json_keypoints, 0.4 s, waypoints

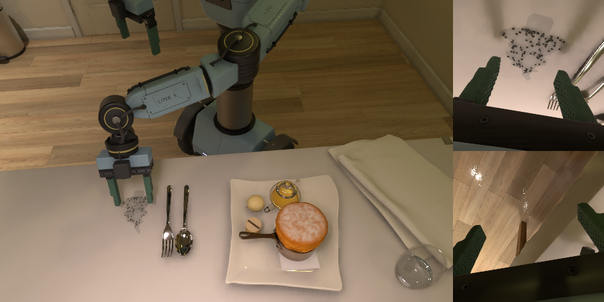R 419 40 248, 0 0 -100, 0 100 0, 110. L 676 253 40, 31 31 -90, -71 71 0, 65. Camera 825 687 684, -47 -43 -77, -65 76 -2
{"right": {"points": [419.5, 40.2, 367.5, 419.4, -24.9, 247.5, 419.4, 105.1, 247.5]}, "left": {"points": [639.4, 216.3, 148.0, 646.2, 283.3, 40.0, 706.4, 223.3, 40.0]}}

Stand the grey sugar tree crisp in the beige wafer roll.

{"right": {"points": [419.3, 40.3, 360.6, 419.3, -24.6, 240.6, 419.3, 105.4, 240.6]}, "left": {"points": [639.6, 216.2, 140.0, 646.3, 283.3, 32.1, 706.4, 223.3, 31.9]}}
